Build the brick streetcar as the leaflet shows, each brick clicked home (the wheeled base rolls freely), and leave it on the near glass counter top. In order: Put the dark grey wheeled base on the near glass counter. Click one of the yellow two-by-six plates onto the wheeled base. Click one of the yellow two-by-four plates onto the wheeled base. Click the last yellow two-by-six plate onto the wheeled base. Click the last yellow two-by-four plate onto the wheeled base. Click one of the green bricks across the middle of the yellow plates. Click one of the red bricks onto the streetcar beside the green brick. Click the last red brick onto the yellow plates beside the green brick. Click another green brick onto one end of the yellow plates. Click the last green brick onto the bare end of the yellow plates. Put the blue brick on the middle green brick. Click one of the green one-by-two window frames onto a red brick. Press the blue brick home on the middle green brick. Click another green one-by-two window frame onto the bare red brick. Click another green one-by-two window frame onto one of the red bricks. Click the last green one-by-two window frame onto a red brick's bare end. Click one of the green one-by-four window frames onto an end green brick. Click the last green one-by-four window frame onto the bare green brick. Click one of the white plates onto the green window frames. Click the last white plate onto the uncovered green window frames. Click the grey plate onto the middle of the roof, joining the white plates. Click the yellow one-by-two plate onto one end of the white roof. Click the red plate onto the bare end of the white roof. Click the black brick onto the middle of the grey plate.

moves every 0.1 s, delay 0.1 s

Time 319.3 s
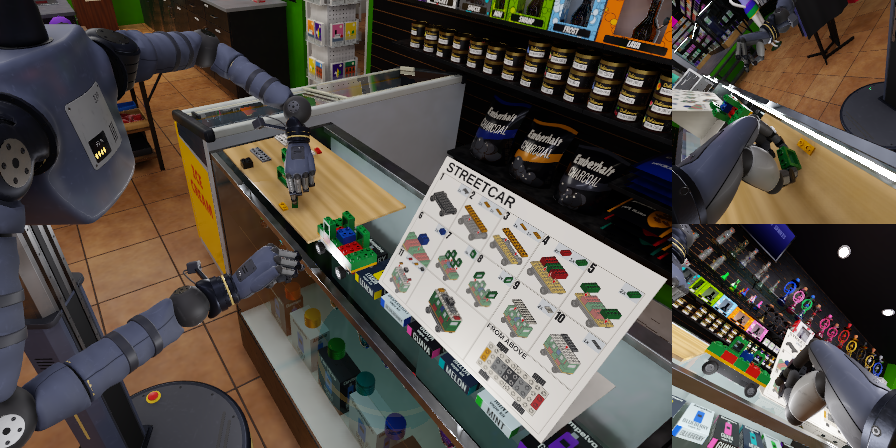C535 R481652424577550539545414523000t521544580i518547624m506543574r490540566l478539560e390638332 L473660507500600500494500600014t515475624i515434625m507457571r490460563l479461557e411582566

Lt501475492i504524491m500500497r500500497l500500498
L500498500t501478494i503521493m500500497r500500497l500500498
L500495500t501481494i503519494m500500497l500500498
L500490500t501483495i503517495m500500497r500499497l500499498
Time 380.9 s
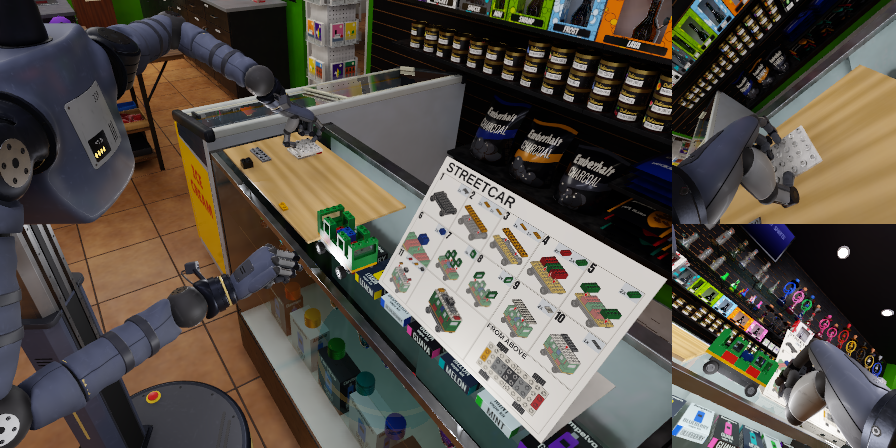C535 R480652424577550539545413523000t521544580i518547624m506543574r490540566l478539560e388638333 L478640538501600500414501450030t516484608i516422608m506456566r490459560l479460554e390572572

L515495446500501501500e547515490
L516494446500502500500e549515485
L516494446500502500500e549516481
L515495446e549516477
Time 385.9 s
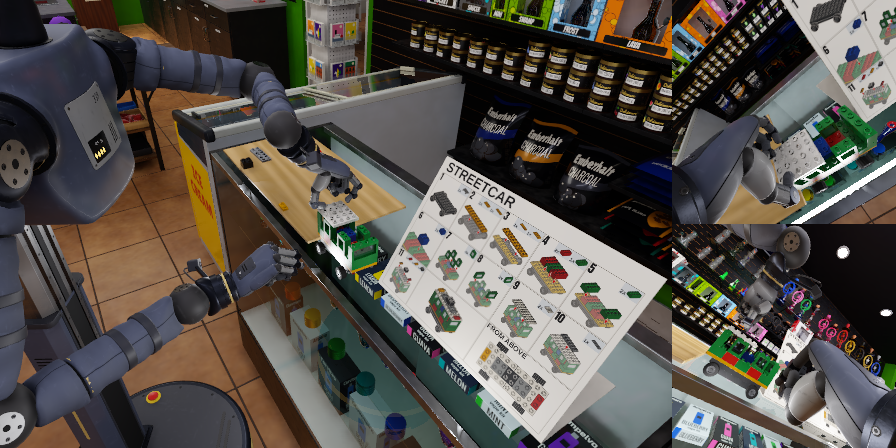C535 R482651427578549538544413521000t521544580i518547624m506543574r490540566l478539560e389640337 L499640463501600498411500454028t516483607i516423608m506457574r490460566l479461559e451592530

R519499536502504495500 L495505506502497501500t501495500i501505500
R521500533502504495500 L497503503i501505500
R521500527502504496500 Li501505500
R520500521502503497500 Lt500499500i500505500
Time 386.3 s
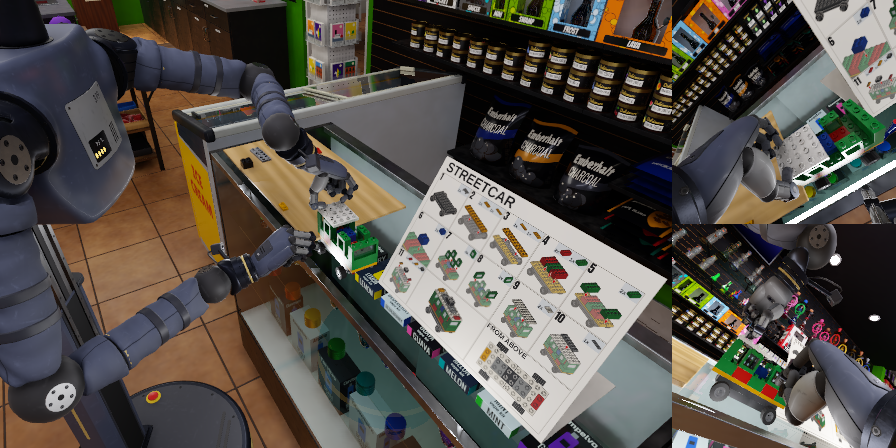C535 R490651441583542535539409517000t521544580i518547624m506543574r490540566l478539560e396647353 L498641465500600500412500452020t517478607i517429608m506457574r490460566l479461560e451593531

R518501516501502497500 Lt500499500i501505500
R515502511 Lt500497500i500505500
R511502507500501499500 Lt500496500i500505500
R505503503 Lt500496500i500505500
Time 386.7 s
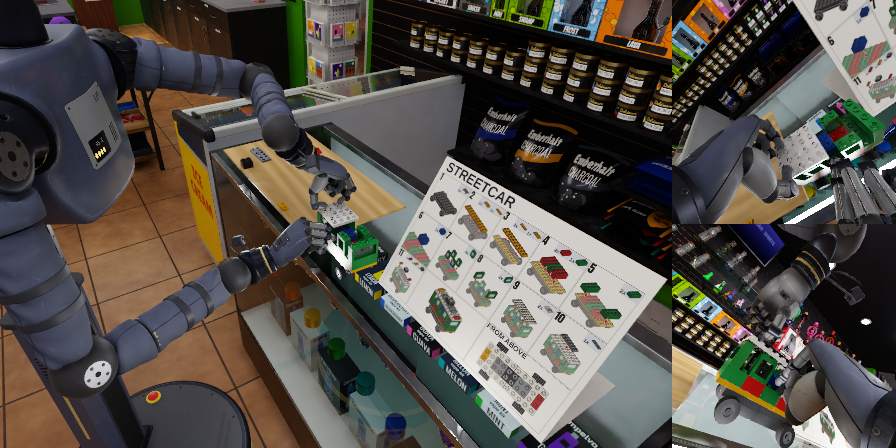C535 R498651448586538533535407514000t521544580i518547624m506543574r490540566l478539560e403648362 L498642465500600500412500452015t517476607i518435608m506457574r490460566l479461560e450593531

R501504500 Lt501496500i501505500
R500506500i499501500 Lt501496500i501505500
R500508500 Lt500496500i500504500
R500508501 Lt500496500i500503500
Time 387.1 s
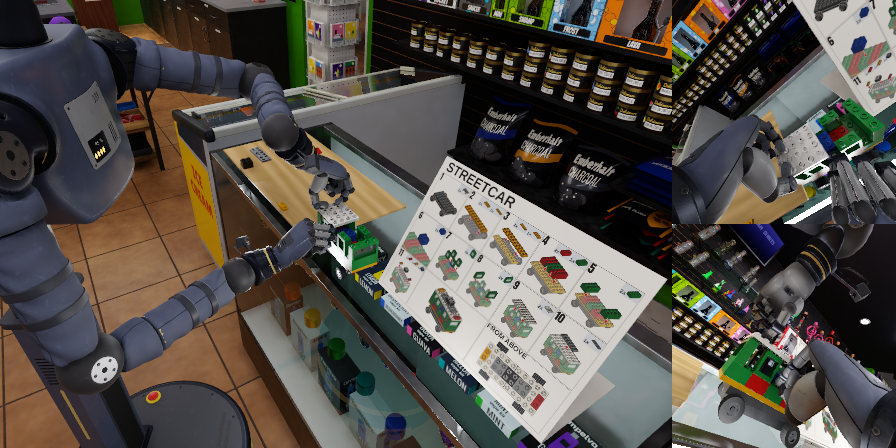C535 R499653449587537533535407513000t521544580i517547624m506543574r490540566l478539560e405648364 L498641465500600500412500452007t518471607i518441608m506457574r490460566l479461560e451593531

R501507500i500501501 Lt500496499
R502506501i500498499 Lt500496499
Lt500496500
R503504501 Lt500500499i500502499
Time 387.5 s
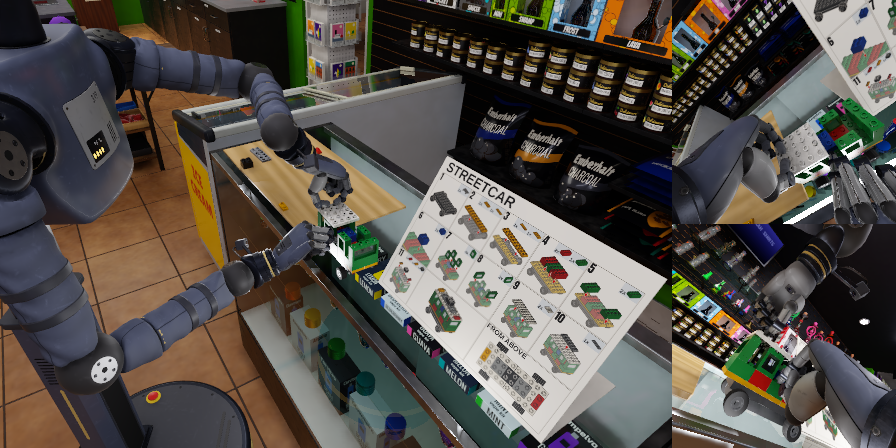C535 R499654449587537533534407513000t521544580i517552626m506543574r490540566l478539560e405648363 L497641465501600500412500452001t518466606i518443608m506457574r490460566l479461560e451593531

Lt500497498i501505497m500500499r500500498l500500499
Lt500501499i500501499m500500501r500499500l501500500
Ri500497499 Lt500497499i500503499m500500499r500500499l500500499
L503501501t500499501i500497501m500500501r500500501l500500501
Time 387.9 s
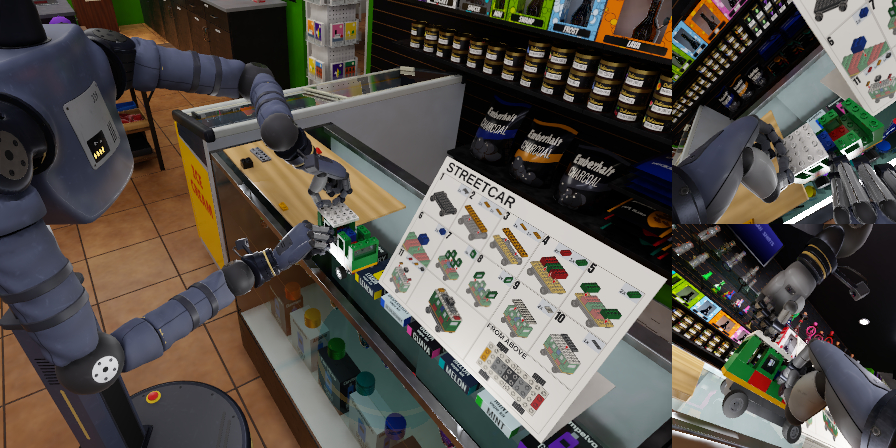C535 R499654449587537533534407513000t521544580i517550625m506543574r490540566l478539560e405648364 L497641465500600500412500452000t518463605i519446606m506457573r490460565l479461559e450593531

L503501502
Ri501496499
hold
Ri501495498
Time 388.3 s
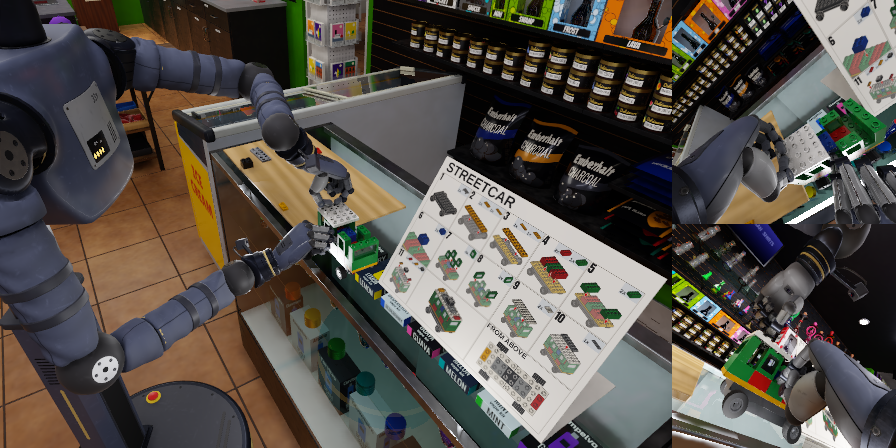C535 R499654449587537533534407513000t521544580i517550625m506543574r490540566l478539560e405648363 L498641466500600500412500452000t518462606i519443607m506457574r490460566l478461560e450593531

Ri501493498
hold
hold
L502504500
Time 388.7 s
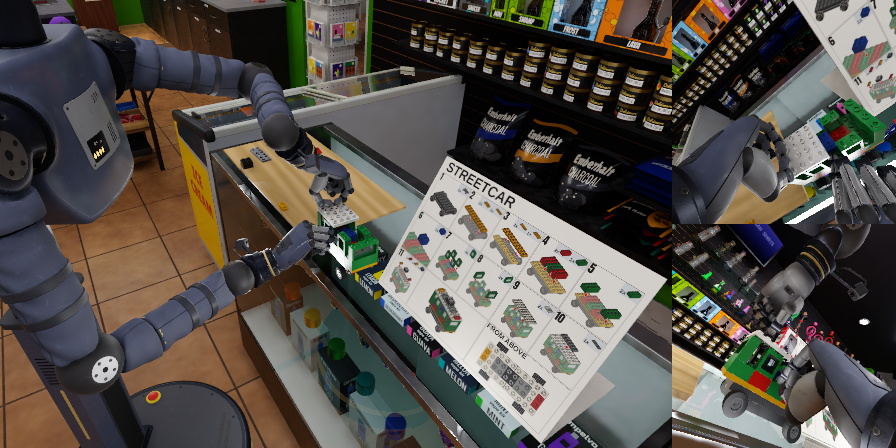C535 R499654449587537533534407513000t521544580i517550625m506543574r490540566l478539560e405648363 L498641466500600500412500452000t518462606i519443608m506457574r490460566l478461560e450593531

Ri501492497 L502508500
L501509500
L501508501e500500500
Ri501492497 L501509501i499500501
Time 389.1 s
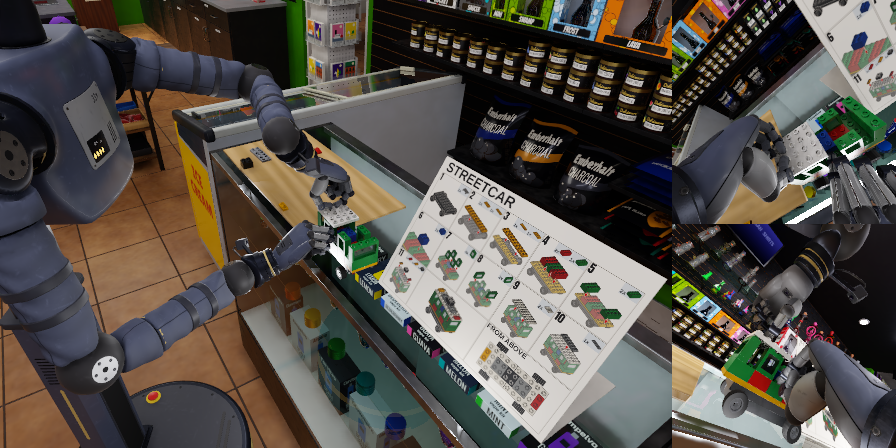C535 R499654449587537533534407513000t521544580i517550625m506543574r490540566l478539560e405648363 L498643465501600500412500452000t518462606i519443607m506457574r490460566l478461560e450594531

Ri501491497 L500512501
L500515502t500499500i499500501l500500499
L499518502t501496499i501502500m500500498r500500498l501500498
Ri502490496 L499520502t501494498i501506498m500500497r500500497l501500497
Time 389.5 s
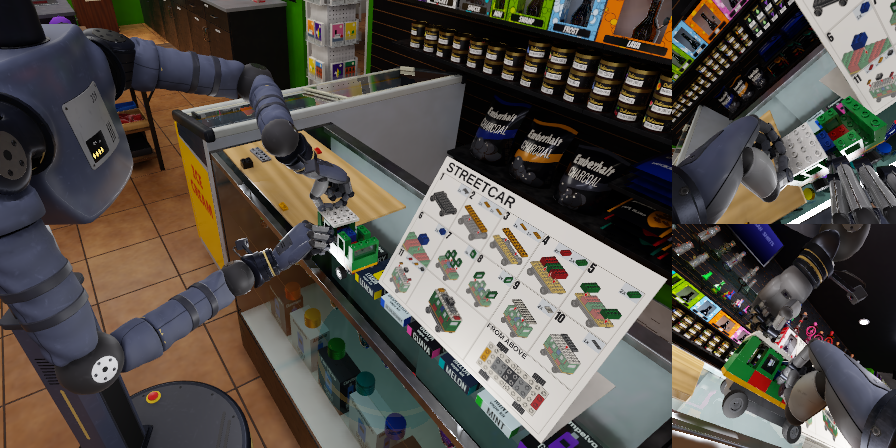C535 R499654449587537533534407513000t521544580i517550625m506543574r490540566l478539560e405648364 L498644466502600499412501452000t517461604i519444606m506457574r490460566l478461560e450594531

Ri502490496 L498521502t501492497i501507498m500500497r500500497
Ri502489496 L498520502m500500497r500500497l501500497
Lm500500497r500500497
L498516501m500500497r500500497l500500498
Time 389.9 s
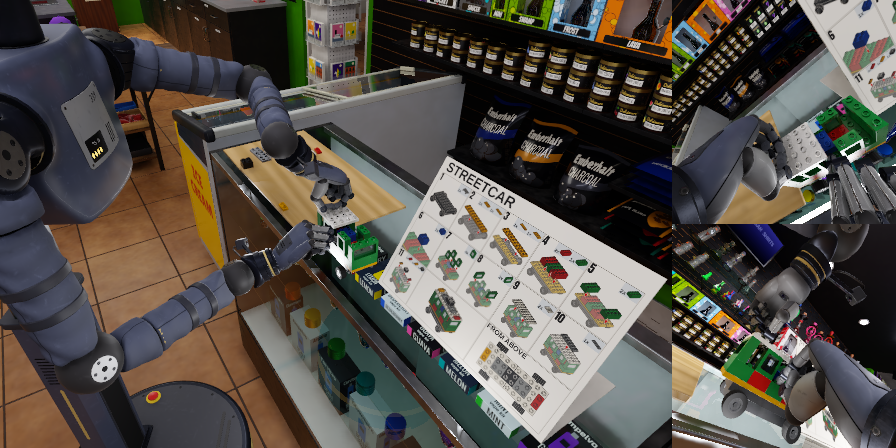C535 R499654449587537533534407513000t521544580i517550625m506543574r490540566l478539560e405647364 L498645466504600499412503452000t518458602i520446603m506457571r490460562l479461556e450595531

L499511500m500500497r500500497l500500498
Ri502489496 L499507500m500500497l500500498
L499504499m500500497r500499497l500499498
L500500499t501496499i501505500m500500497
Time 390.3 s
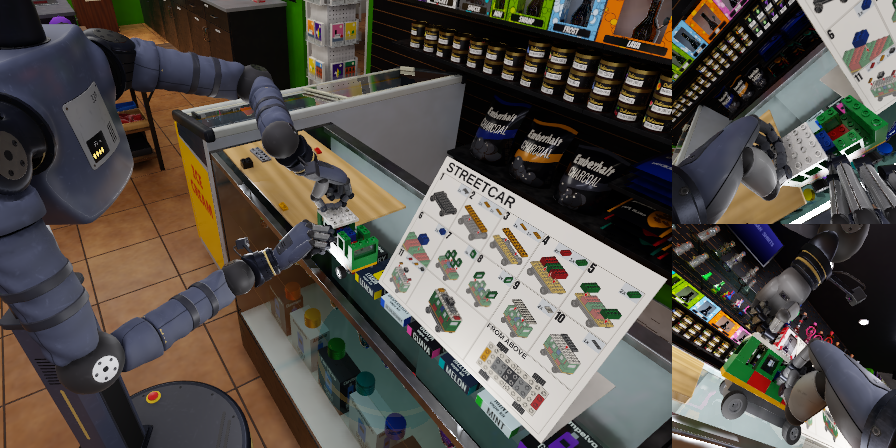C535 R499653449587536533534407513000t521544580i518548625m506543574r490540566l478539560e405648364 L498645466502600500412502452000t518458603i519446604m507457567r490460559l479461554e450595531

R502506500 L500497499t501497499i500504500l500499499
R502502500 L501493500t501499500i500502501m500499498r499499499l500499499
R501498500 L501489500t500504502i499496502m500500510r500501509l500501507
R501497500 L501487500t500504502i499496502r500501509e503490501
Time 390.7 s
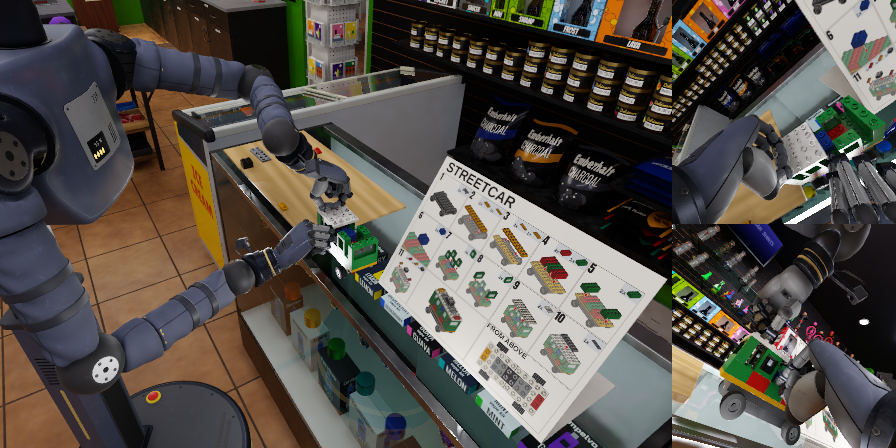C535 R499653449587537533534407513000t521544580i519547624m506543574r490540566l478539560e405648364 L498643465501600500412500452000t518458604i519447606m507456564r490459557l479459552e450594531

R500497500 L500486501
R499497500i500493497 L497487506
R497498499 L493489512
R490499494500499501500 L490492517
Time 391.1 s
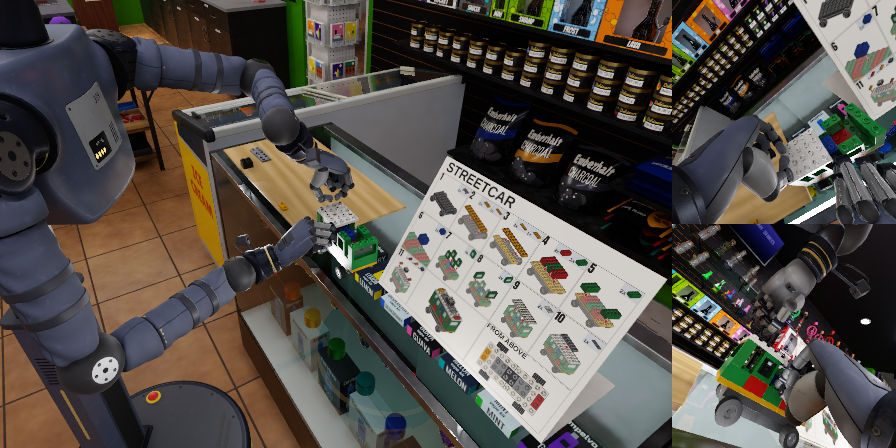C535 R499652449587538533535407513000t521543580i519542622m506543574r490540566l478539560e405648364 L498638467500600500412500452000t518462606i519443608m507457574r490460566l478461559e451591532

R482499488499499502500i499500500 L490496518
R476499480499498503500i499502501 L493499512
R474499475498496504500i500502501
R476500470498496505500i500502501
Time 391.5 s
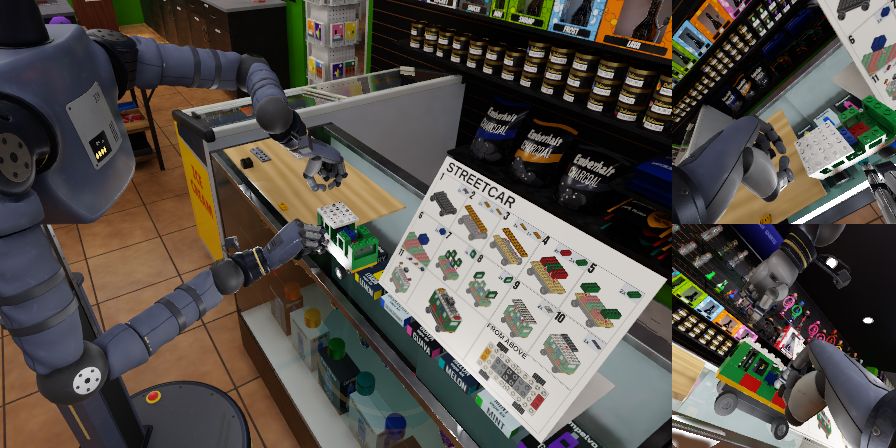C535 R493651445585540534538409515000t521543581i518543623m506543574r490540566l478539560e398648357 L494636473500600500412500452000t518462606i518443608m507457574r490460566l478461559e447589538

R480500468498496505500i500502501
R485500469498496504500i499502501
R488500473498497503500i499502501
R491501477499498503500
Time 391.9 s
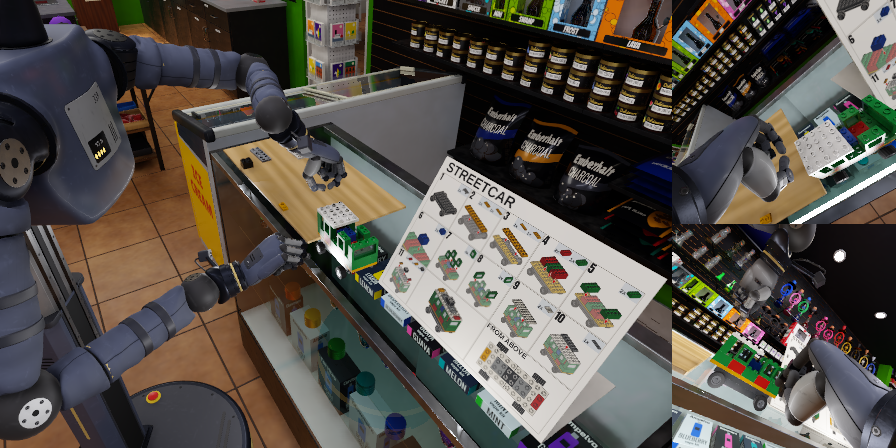C535 R483651431580547537543412520000t521544580i518546624m506543574r490540566l478539560e391643342 L494636473500600500412500452000t518462606i518443608m507457574r490460566l478461559e447589538

R494501482
R497501489500499501500
hold
hold
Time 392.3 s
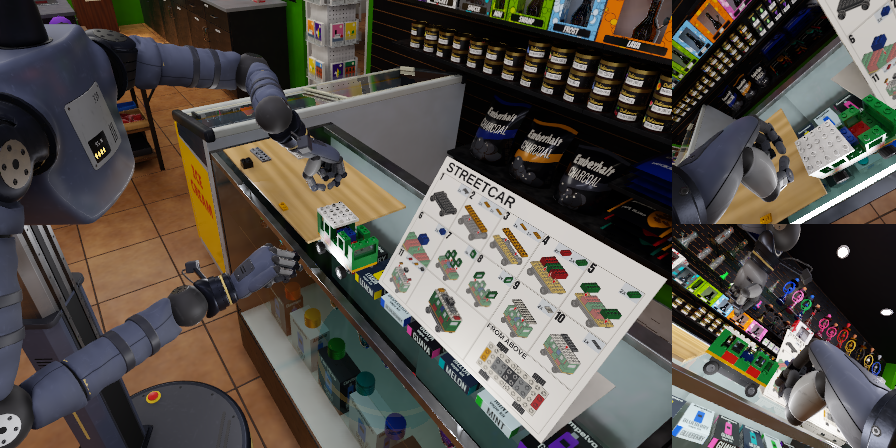C535 R480652424577550539545413522000t521544580i517546624m506543574r490540566l478539560e388638333 L494636473500600500412500452000t518462606i518443608m507457574r490460566l478461559e447589538

hold
hold
hold
L499499499
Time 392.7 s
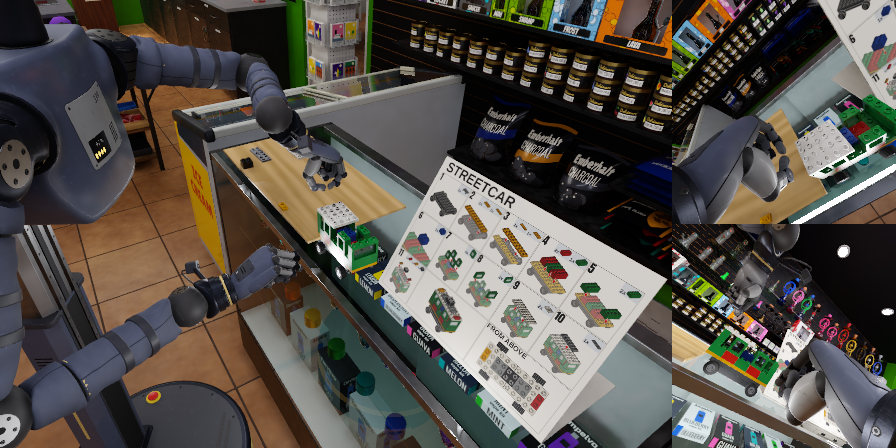C535 R481652424577550539545414522000t521544580i517546624m506543574r490540566l478539560e388638333 L494636473500600500412500452000t518462606i518443608m507457574r490460566l478461559e447589538

hold
hold
hold
L497498512t500509500i499492500
L494496525t499516501i498484500
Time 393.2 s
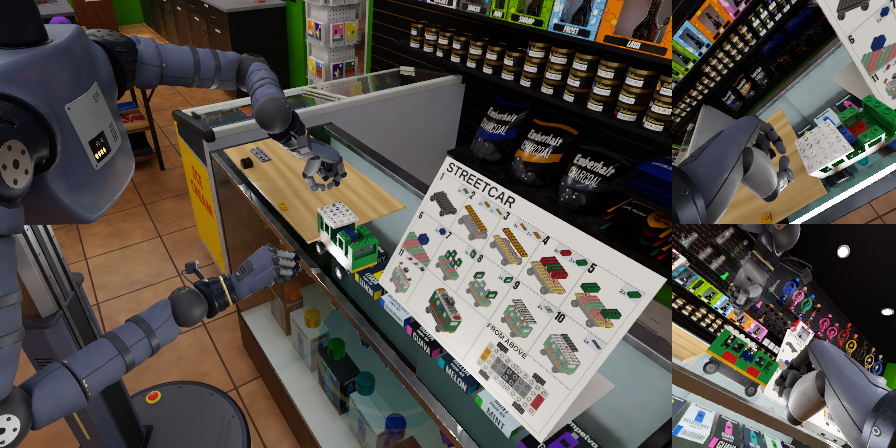C535 R481652424577550539545414522000t521544580i517546624m506543574r490540566l478539560e388638333 L494635473500600500412500452000t518462606i518443608m507457574r490460566l478461559e447589538

L492496538t498522504i497478503
L490498545t498516503e468489534
L489500551500499500500e461487537
L489501553t499503500e456488535
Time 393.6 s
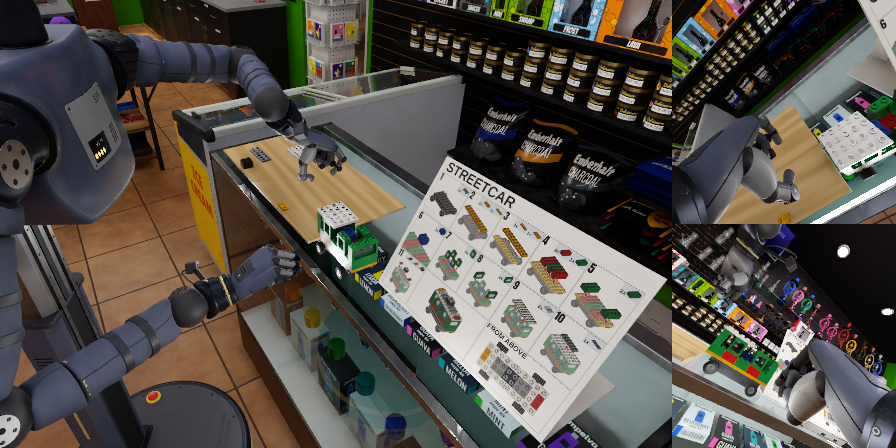C535 R481652424577550539545413522000t521544580i517546624m506543574r490540566l478539560e388638333 L491634487500600500412500452029t516484610i516422610m507457574r490460566l478461559e437586550

L489502554500499501500e453488532
L488503554e452485528
L488505554500499500500
L489507554
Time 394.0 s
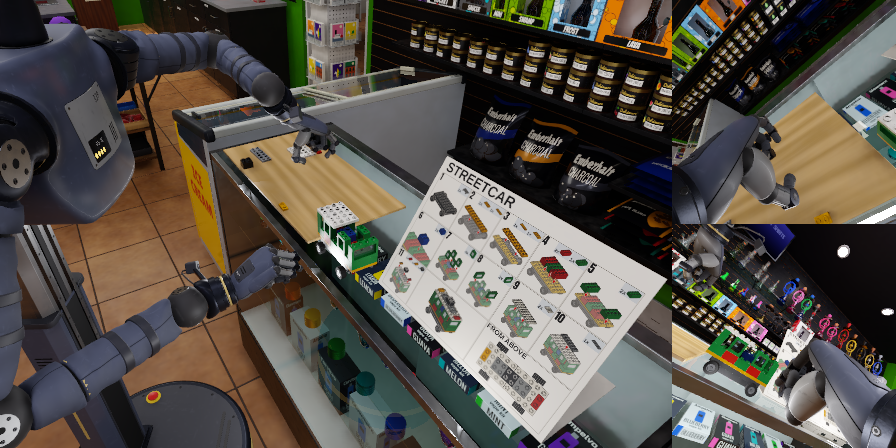C535 R481652424577550539545414522000t521544580i517546624m506543574r490540566l478539560e388638333 L486635510500600500413500451033t515486610i515420611m507457574r490460566l478461559e417581564

L489508554500499500500
L489509554500498500500
L489510554
L489510553500499500500
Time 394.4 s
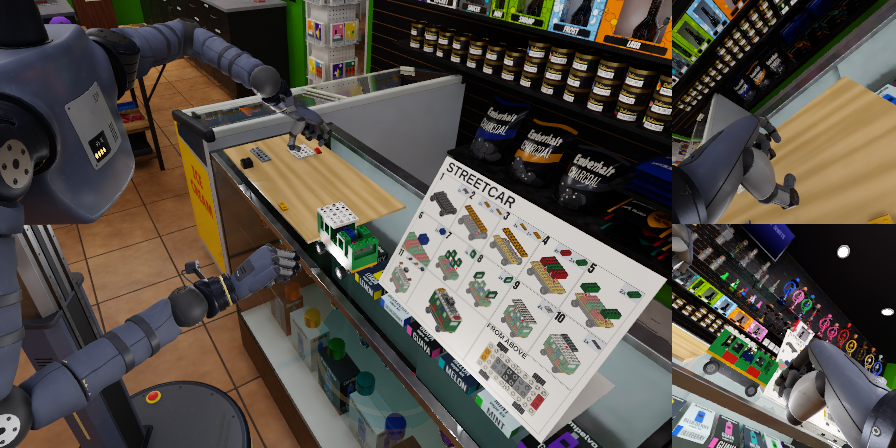C535 R481652424577550539545413522000t521544580i517546624m506543574r490540566l478539560e388638333 L482638534500600500414500449033t515486610i515420611m507457574r490460566l478461559e397575571

L488510553500499500500
L489509554
L489509554500499500500
L489509553
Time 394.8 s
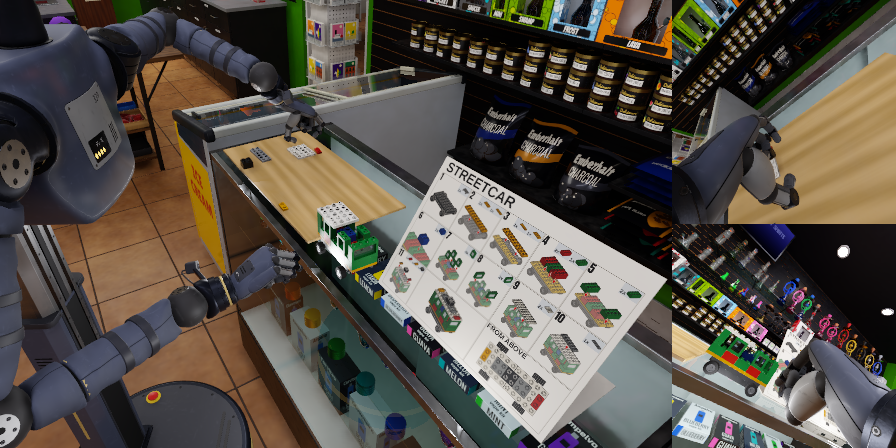C535 R481652424577550539545413522000t521544580i517546624m506543574r490540566l478539560e388638333 L477643557500600500414499448033t515486610i515420611m507457574r490460566l478461559e384569572

L490510550501499500500
L491511546501499499500
L492512538500499499500
L493514529500499500500
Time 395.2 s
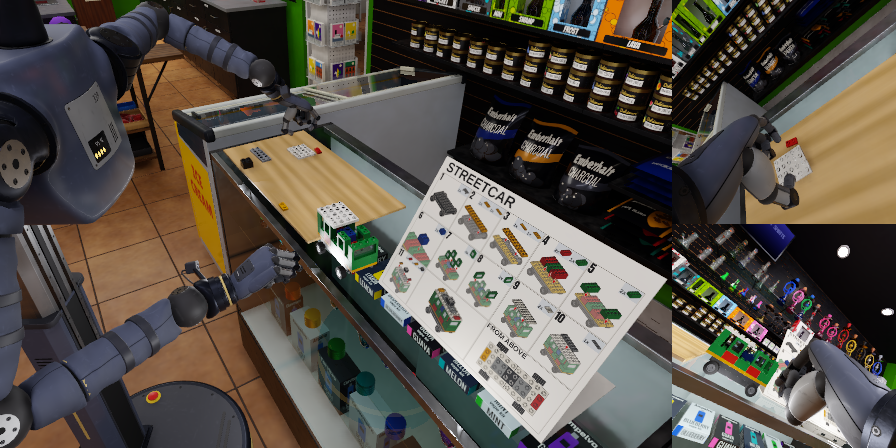C535 R480652424577550539545414522000t521544580i517546624m506543574r490540566l478539560e388638333 L473647578500600500415500447033t515486610i515420611m507457574r490460566l478461559e378566572

L496515519
L498515510
L499509503
L500503500
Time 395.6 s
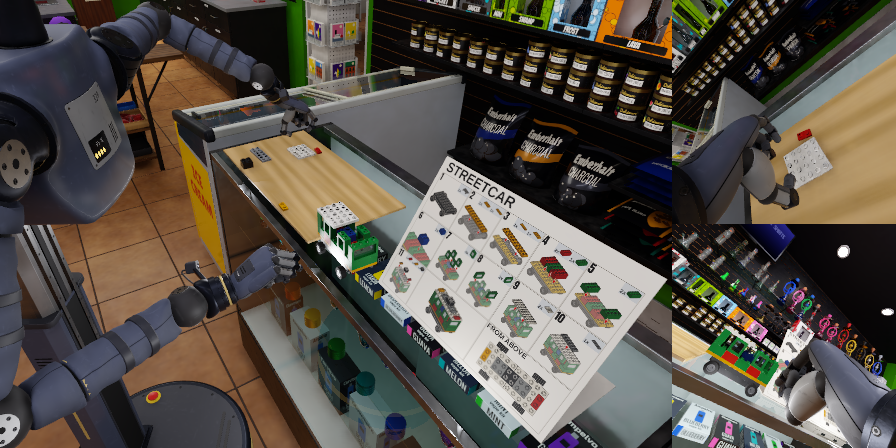C535 R481652424577550539545414522000t521544580i517546624m506543574r490540566l478539560e388638333 L471653587500600500415500447033t515486610i515420611m507457574r490460566l478461559e379566572

hold
hold
L500510500
L500520500
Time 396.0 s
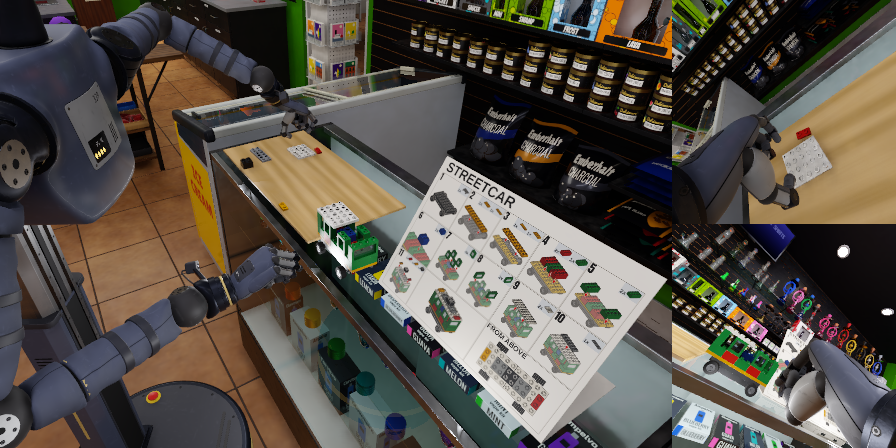C535 R480652424577550539545414522000t521544580i517546624m506543574r490540566l478539560e388638333 L470654587500600500415500447033t515486610i515420611m507457574r490460566l478461559e379567572

L500524500500499500500
L500522500
L500518500
L499513499
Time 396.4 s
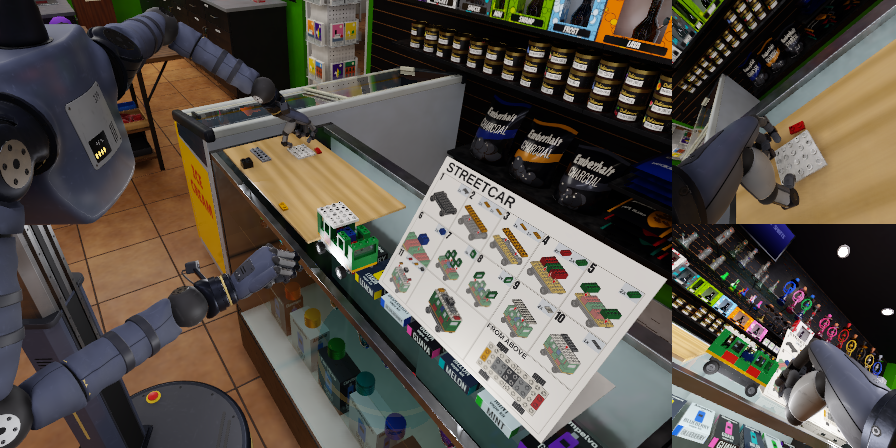C535 R481652424577550539545414522000t521544580i517546624m506543574r490540566l478539560e388638333 L471663588500600500416500446033t515486610i515420611m507457574r490460566l478461559e383570572

L499506499
hold
L500502500
hold
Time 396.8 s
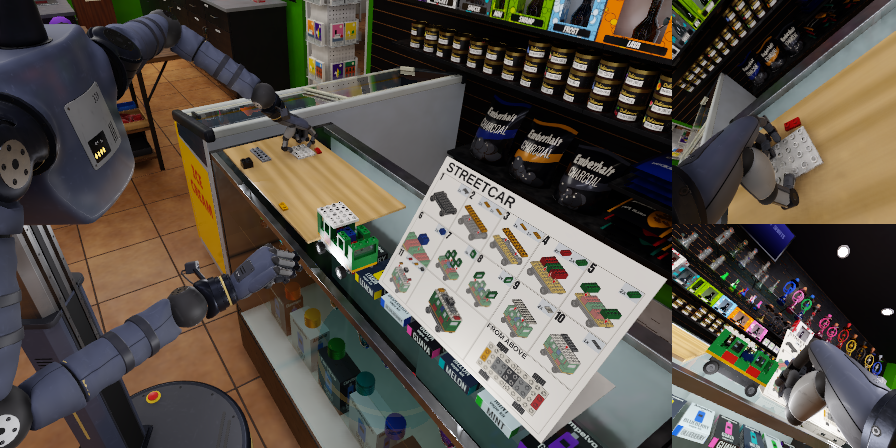C535 R480652424577550539545413522000t521544580i517546624m506543574r490540566l478539560e388638333 L470666587500600500416500446033t515486609i515419611m507457574r490460566l478461559e385571572

Lt501497497
Lt501496497
L500502500t501495498
L500502500t499499501i500504500
Lt500498500i501506499m500500497r500500498l500500498
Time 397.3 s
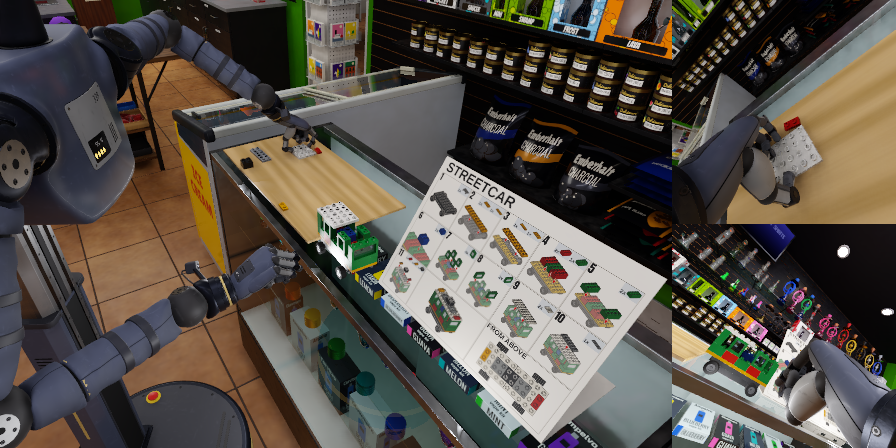C535 R480652424577550539545413522000t521544580i517546624m506543574r490540566l478539560e388638333 L470667587500600500416500446032t516484607i515418611m507457574r490460566l478461559e385571572

L500502500r500500497l501500497
L500503500t500498500m500500497r500500497
Lm500500497r500500497l501499498
hold
Lt499497500m500500497r500499498l500499498
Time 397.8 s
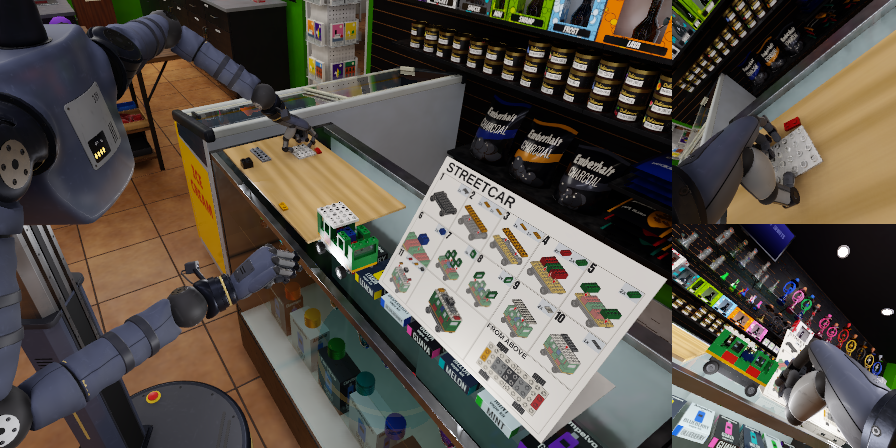C535 R480652424577550539545413522000t521544580i517546624m506543574r490540566l478539560e388638333 L471667588500600500416500446032t516485608i515418610m507456570r490460562l479460556e385571572

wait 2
L500502500t500496500i501507499m500499498r499499498l500500499
L500501500m500499498l500499498
Lm500500497r500499497
Lt499495500m500499497l500499498
hold
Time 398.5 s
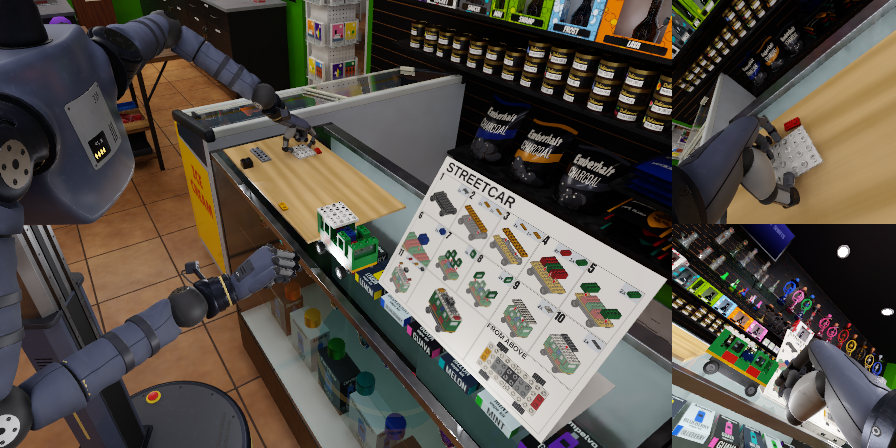C535 R480652424577550539545413522000t521544580i517546624m506543574r490540566l478539560e388638333 L471667588500600500416500446033t516485608i515419610m507456565r490458558l478459553e385571572

L499502499i501507499r500499499
hold
L499503500
hold
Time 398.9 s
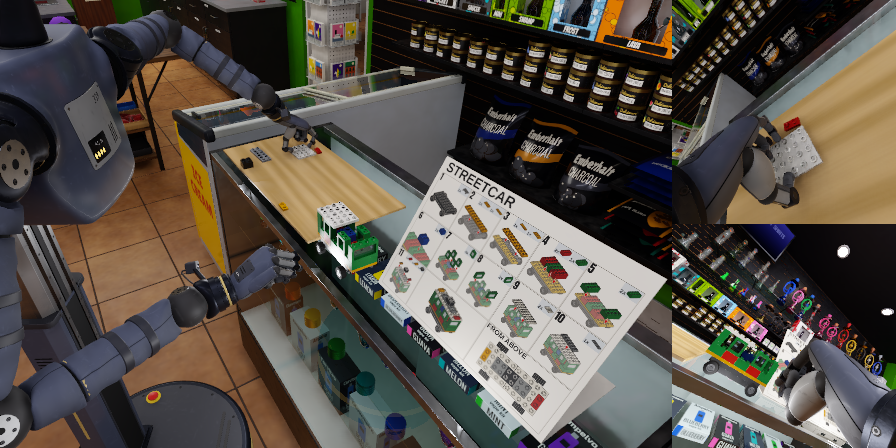C535 R480652424577550539545413522000t521544580i517546624m506543574r490540566l478539560e388638333 L471667587500600500416500446033t515485608i515418611m507455563r490457557l478458551e385571572

hold
L500500500
L500497500
hold
L500498500
hold
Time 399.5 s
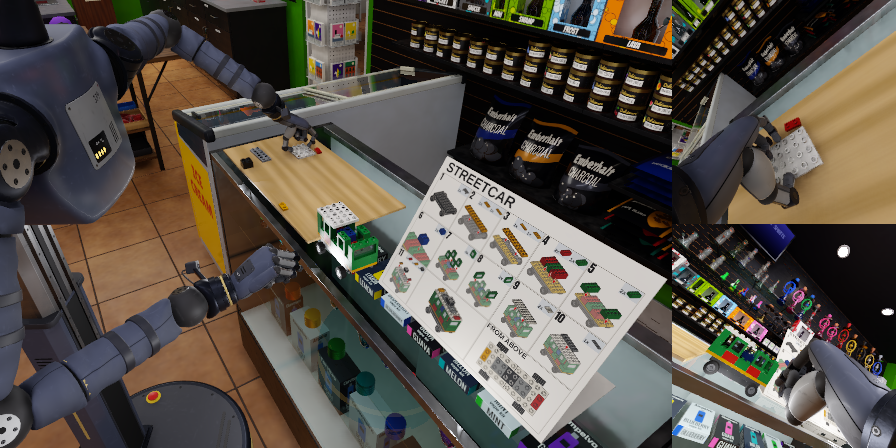C535 R481652424577550539545414522000t521544580i517546624m506543574r490540566l478539560e388638333 L471666587500600500416500446033t515485609i515419611m507455563r490457557l478458551e384571572

L500500500
L500501500
L500502500t500496499i501506499m500501501
L500502500
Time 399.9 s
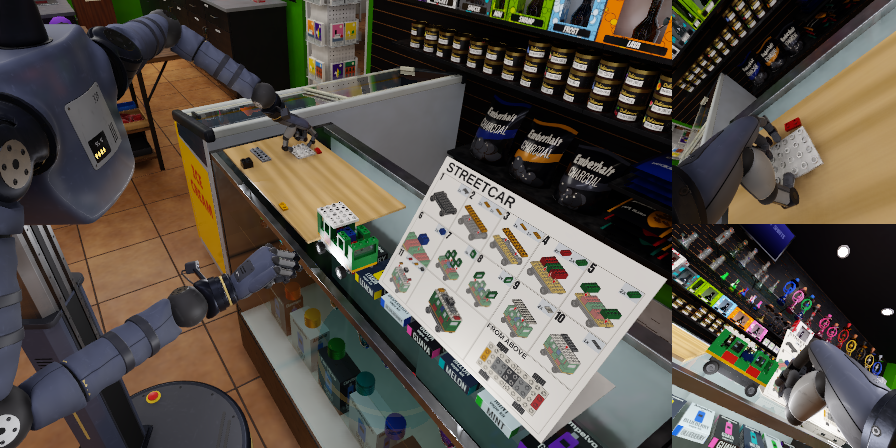C535 R481652424577550539545413522000t521544580i517546624m506543574r490540566l478539560e388638333 L471666587500600500416500446033t515485609i515419611m507455563r490457557l478458551e385571572

L500502500
L500502500
L500503500
hold
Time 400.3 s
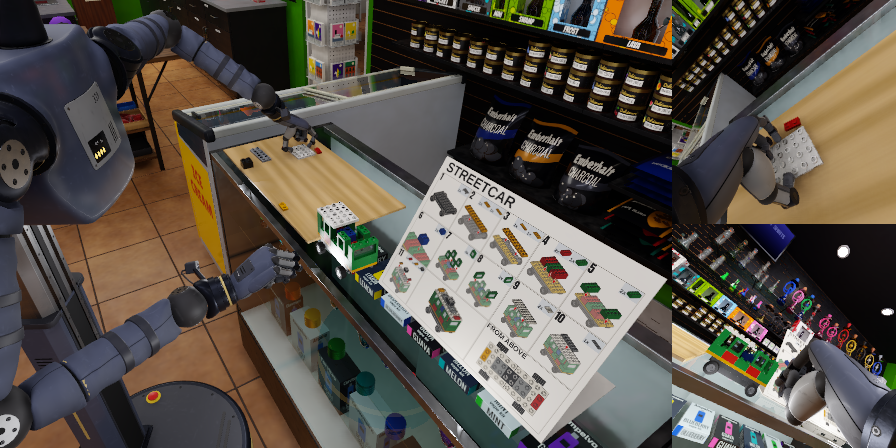C535 R480652424577550539545413522000t521544580i517546624m506543574r490540566l478539560e388638333 L471667587500600500416500446033t515485608i516419611m507456564r490457557l478458551e385571572

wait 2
L500501500r500500501l500501501
L500498500i500505499m500500501
L500496500
L500495500
L500494499m500500501
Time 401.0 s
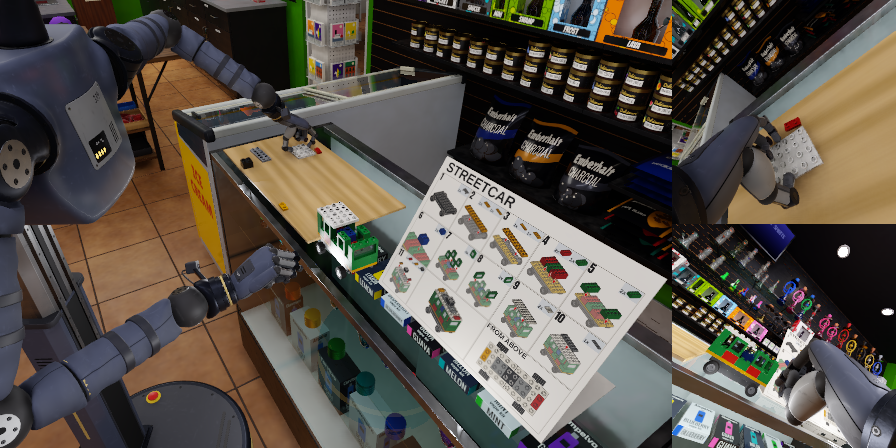C535 R481652424577550539545414522000t521544580i517546624m506543574r490540566l478539560e388638333 L471666588500600500416500446033t515485608i515419611m507456565r490457558l478459552e384571572

L500493500l501500501
L500494500r500501501
L500495500
hold
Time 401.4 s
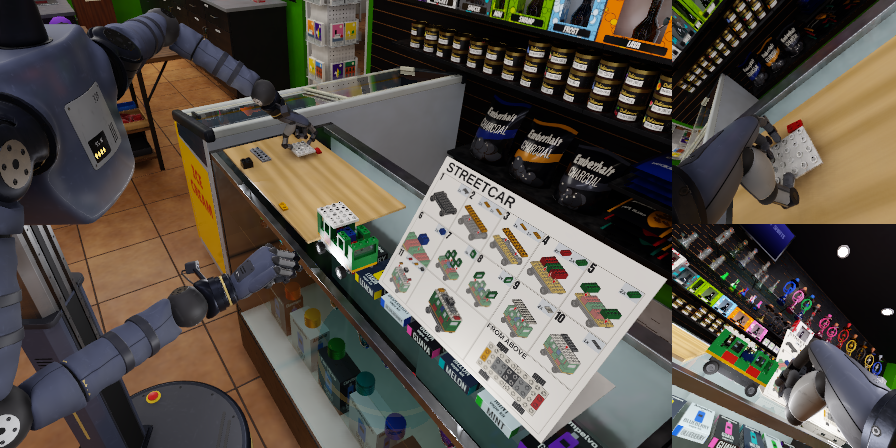C535 R481652424577550539545413522000t521544580i517546624m506543574r490540566l478539560e388638333 L470664587500600500416500446033t515485608i515419611m507456565r490458558l479459553e383570572

hold
hold
L500488500
L500475498
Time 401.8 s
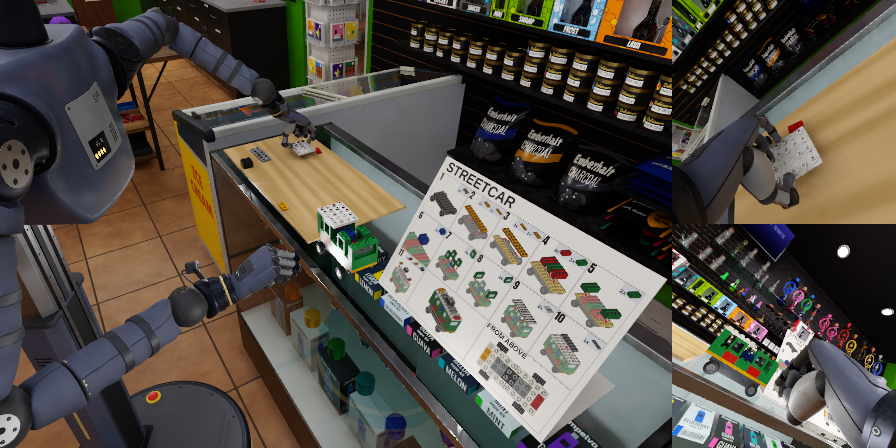C535 R481652424577550539545414522000t521544580i517546624m506543574r490540566l478539560e388638333 L471663587500600500416500446033t515485608i515419611m507456565r490458559l479459553e383570572

L502467490
L505466479500501500500
L510473465
L513483455
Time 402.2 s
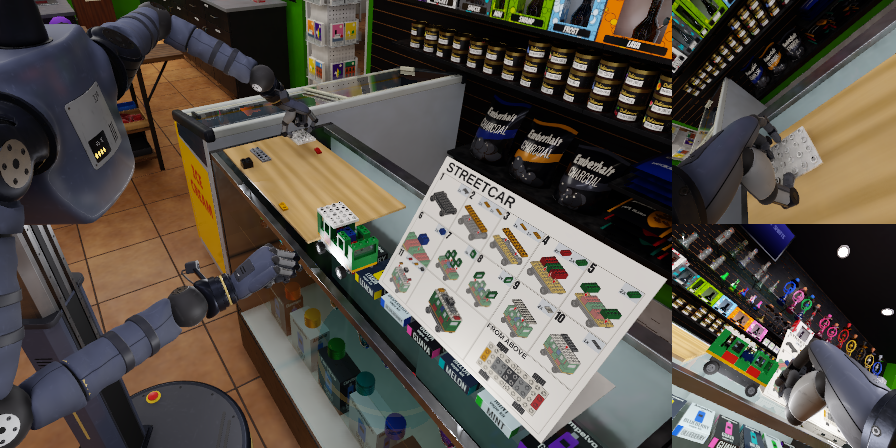C535 R480652424577550539545413522000t521544580i517546624m506543574r490540566l478539560e388638333 L472651583500600500416500446033t515485608i515419611m507456565r490458559l479459553e379566572

R501500500 L515490449
L516492448
L515493448499501500500
L514493449
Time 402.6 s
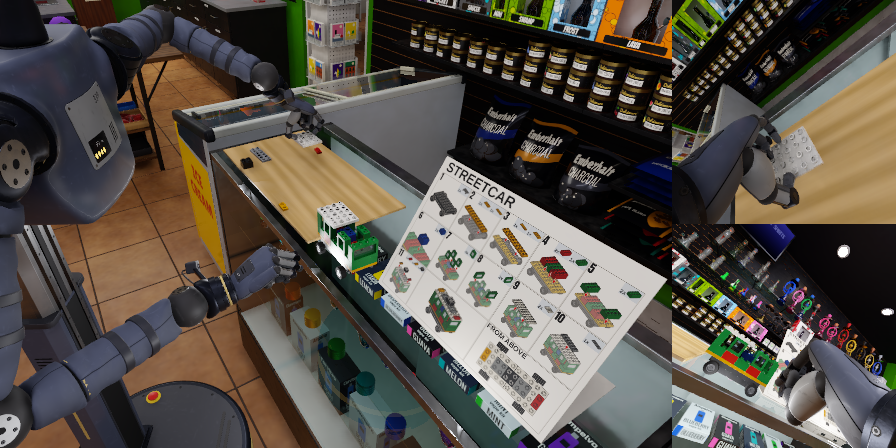C535 R481652424577550539545414522000t521544580i517546624m506543574r490540566l478539560e388638333 L477645563500600500416500446033t515485608i515419611m507456565r490458559l479459553e384569572

L514494448500501501500e531513498
L515494448500501501500e536513495
L516493448e538512493
L514494448500501500500
